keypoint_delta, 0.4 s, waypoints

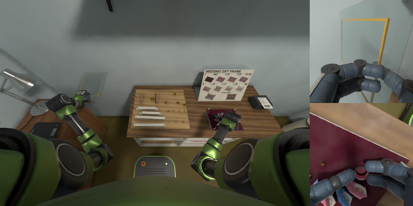R 544 824 300, 0 100 0, -87 0 -50, 14, tips 0 -17 129, 12 13 131, -12 15 131. L -485 593 458, -1 38 93, 0 93 -38, 0, tips 0 24 145, 12 19 116, -12 19 116. Base. Head 0 57. Camera 1654, 0 85 53, 100 0 0

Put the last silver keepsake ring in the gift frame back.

R500514500488501494513501508t500503499i500497498m500497499 L500500500500503498500495501t500475489i500505499m500505499 B500500500
